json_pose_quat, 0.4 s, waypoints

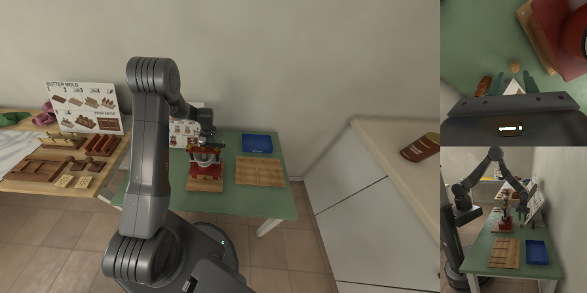R 209 -544 88, 0 0 -100, 8 100 0, 41. Base. Head -61 50. Camera -133 -70 776, 31 -56 -77, -88 -48 0
{"arm": {"position": [0.209, -0.544, 0.088], "rotation": [0.002, 0.042, 0.999, 0.000], "gripper": 0.041}, "base": [0.000, 0.000, 0.000], "head": [-1.066, 0.880]}

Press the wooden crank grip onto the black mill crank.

{"arm": {"position": [0.208, -0.543, 0.034]}}
